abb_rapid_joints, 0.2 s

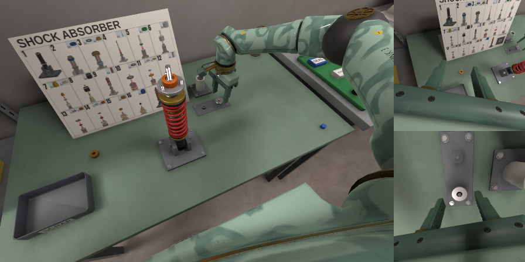R joints 96 40 -110 72 -108 79 -92, 582 -306 50, -1 0 -100, 98 19 -1, 58. L joints 123 82 -90 127 -108 75 -1, 487 293 369, 61 -34 -71, -48 -88 1, 48. Torso joints 263. Camera 162 -27 544, 50 -21 -84, -39 -92 0
T_ROB_R: MoveAbsJ [96.2,40.0,-110.3,71.8,-108.1,79.5,-92.4], vmax, fine, tool0;
T_ROB_R: g_MoveTo 58.0;
T_ROB_L: MoveAbsJ [123.4,82.2,-89.5,127.0,-108.3,75.2,-1.3], vmax, fine, tool0;
T_ROB_L: g_MoveTo 48.0;
Set_torso [263.1];

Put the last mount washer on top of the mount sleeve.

T_ROB_R: MoveAbsJ [94.5,39.2,-110.1,70.5,-108.1,78.2,-92.2], vmax, fine, tool0;
